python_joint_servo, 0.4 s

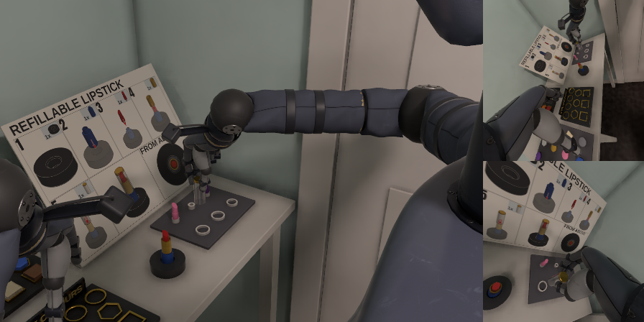R joints 69 52 -74 95 -139 72 -113, 634 -316 136, 4 -2 -100, 93 -36 5, 16, tips 15 31 124, 24 62 125, 6 62 125, -10 42 56, -22 42 51. L joints 46 23 -32 122 50 -103 17, 474 75 231, 0 0 -100, -74 67 0, 96, tips 15 12 123, 21 -106 124, 4 -106 125, -13 -107 122, -28 -104 102. Torso joints 704. Base. Camera 16 292 662, 56 -67 -49, -77 -64 0
right.servo_j([1.197, 0.914, -1.287, 1.652, -2.426, 1.264, -1.973])
right.gripper.move(0.016)
right.move_thumb(0.015, 0.031, 0.124)
right.move_index(0.024, 0.062, 0.125)
right.move_middle(0.006, 0.062, 0.125)
right.move_ring(-0.010, 0.042, 0.056)
right.move_little(-0.022, 0.042, 0.051)
left.servo_j([0.803, 0.405, -0.550, 2.137, 0.872, -1.797, 0.290])
left.gripper.move(0.096)
left.move_thumb(0.015, 0.012, 0.123)
left.move_index(0.021, -0.106, 0.124)
left.move_middle(0.004, -0.106, 0.125)
left.move_ring(-0.013, -0.107, 0.122)
left.move_little(-0.028, -0.104, 0.102)
torso.move(0.704)
base.move(0.000, 0.000, 0.000)

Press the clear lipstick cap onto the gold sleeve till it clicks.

right.servo_j([1.239, 0.817, -1.296, 1.729, -2.403, 1.354, -1.979])
right.gripper.move(0.000)
right.move_thumb(0.015, 0.042, 0.122)
right.move_index(0.023, 0.057, 0.124)
right.move_middle(0.006, 0.056, 0.123)
right.move_ring(-0.011, 0.044, 0.055)
